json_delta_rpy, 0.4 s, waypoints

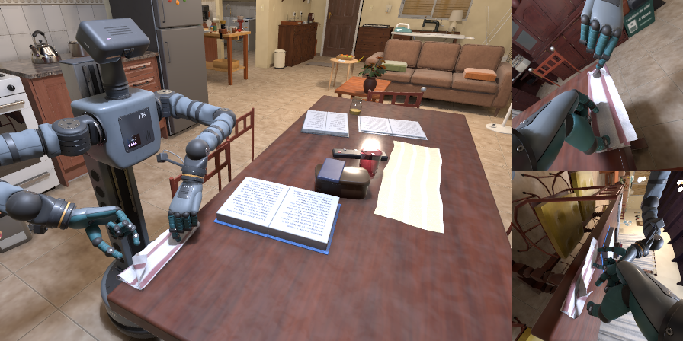R 392 -307 56, 77 -1 -64, 3 100 2, 21, tips 15 22 124, 15 72 125, 6 44 74, -10 40 66, -22 39 59. L 431 -160 17, 1 -1 -100, -28 96 -1, 32, tips 15 -14 124, 15 -79 125, 6 -44 75, -10 -40 66, -22 -39 60. Camera 906 -600 568, -42 75 -50, 87 50 1

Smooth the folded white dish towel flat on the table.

{"right": {"position": {"x": -2.6, "y": 0.0, "z": 11.8}, "rotation": {"roll": 0.2, "pitch": 2.4, "yaw": 0.2}, "grip": 0.21, "thumb": {"thumb_x": 0.0, "thumb_y": 0.1, "thumb_z": 0.0}, "index": {"index_x": -0.3, "index_y": 0.1, "index_z": 0.2}, "middle": {"middle_x": 0.0, "middle_y": 0.1, "middle_z": 0.2}, "ring": {"ring_x": 0.0, "ring_y": 0.1, "ring_z": 0.3}, "little": {"little_x": 0.6, "little_y": -0.6, "little_z": -0.8}}, "left": {"position": {"x": 0.1, "y": 0.0, "z": -0.4}, "rotation": {"roll": -0.1, "pitch": 0.0, "yaw": 0.0}, "grip": 0.33, "thumb": {"thumb_x": 0.3, "thumb_y": -0.1, "thumb_z": 0.0}, "index": {"index_x": 0.1, "index_y": 0.6, "index_z": 0.0}, "middle": {"middle_x": 0.0, "middle_y": 0.0, "middle_z": 0.1}, "ring": {"ring_x": 0.6, "ring_y": 0.4, "ring_z": -0.4}, "little": {"little_x": 0.2, "little_y": 0.0, "little_z": 0.0}}}
